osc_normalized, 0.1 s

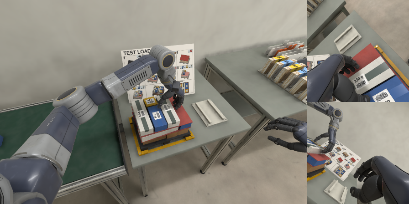R 424 -360 205, 56 44 -70, 55 43 71, 21, tips 15 28 124, 21 65 126, 4 64 125, -13 65 122, -27 67 110. L 542 -4 166, -14 32 -94, -38 86 35, 71, tips 15 -5 125, 21 -91 126, 4 -91 126, -13 -90 122, -28 -92 108. Base. Camera 113 9 642, 68 9 -73, 12 -99 0

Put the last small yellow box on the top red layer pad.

[0.001, -0.002, -0.001, 0.000, 0.000, 0.000, 0.56, 0.000, 0.000, 0.000, 0.000, 0.000, 0.000, 0.000, 0.000, 0.000, 0.000, 0.000, 0.000, 0.000, 0.000, 0.000, -0.012, 0.011, 0.075, -0.012, 0.000, 0.014, -0.60, 0.000, 0.000, 0.000, 0.000, 0.008, 0.000, 0.000, 0.009, 0.000, 0.000, 0.000, 0.000, 0.000, 0.000, 0.000, 0.000, 0.000, 0.000]
